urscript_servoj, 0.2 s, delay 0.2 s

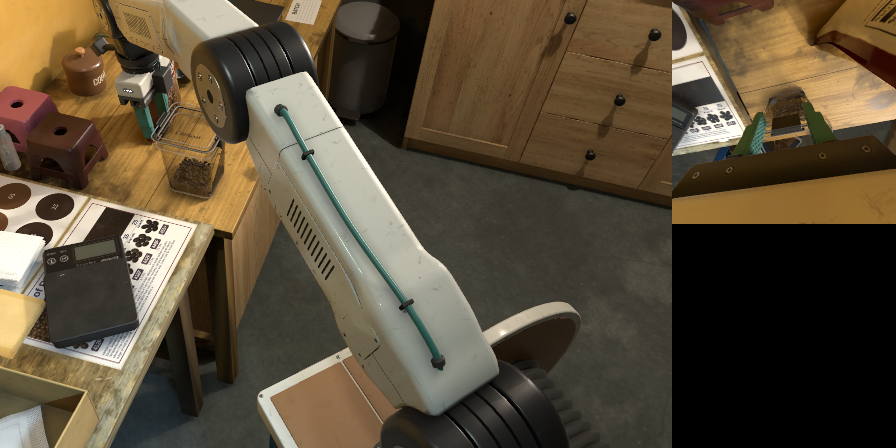R joints 88 65 48 -4 71 -41, 254 -833 811, -7 7 -99, -71 -71 0, 53. Camera 507 71 1583, -40 -52 -75, -85 52 9
servoj([1.5281, 1.1374, 0.8342, -0.0716, 1.2462, -0.7203])
rq_move(133)

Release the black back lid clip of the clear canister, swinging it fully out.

servoj([1.5280, 1.1392, 0.8319, -0.0717, 1.2471, -0.7202])
rq_move(255)
